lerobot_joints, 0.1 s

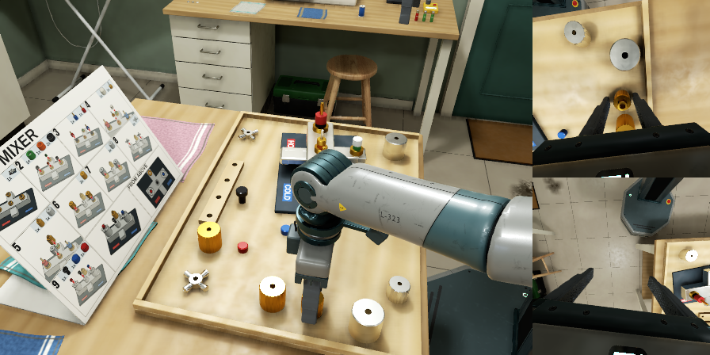R joints 85 43 -58 124 -77 115 -97, 476 -214 264, 0 0 -100, 0 100 0, 128. L joints 80 89 -94 107 86 -77 31, 434 595 36, 0 0 -100, -21 98 0, 54. Torso joints 750. Base. Camera 300 1063 687, 33 -71 -63, -91 -42 0
{"right_j1.pos": 84.9, "right_j2.pos": 42.7, "right_j3.pos": -58.2, "right_j4.pos": 123.7, "right_j5.pos": -76.7, "right_j6.pos": 115.5, "right_j7.pos": -97.1, "right_grip.pos": 100, "left_j1.pos": 80.3, "left_j2.pos": 89.0, "left_j3.pos": -94.1, "left_j4.pos": 107.1, "left_j5.pos": 85.6, "left_j6.pos": -76.7, "left_j7.pos": 30.7, "left_grip.pos": 42, "t1.pos": 749.9, "forward.pos": 0.0, "left.pos": 0.0, "turn_left.pos": 0.0}

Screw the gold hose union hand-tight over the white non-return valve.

{"right_j1.pos": 84.9, "right_j2.pos": 42.7, "right_j3.pos": -58.2, "right_j4.pos": 123.7, "right_j5.pos": -76.7, "right_j6.pos": 115.5, "right_j7.pos": -97.0, "right_grip.pos": 100, "left_j1.pos": 80.0, "left_j2.pos": 88.7, "left_j3.pos": -94.3, "left_j4.pos": 106.6, "left_j5.pos": 85.6, "left_j6.pos": -76.3, "left_j7.pos": 30.5, "left_grip.pos": 22, "t1.pos": 749.9, "forward.pos": 0.0, "left.pos": 0.0, "turn_left.pos": 0.0}
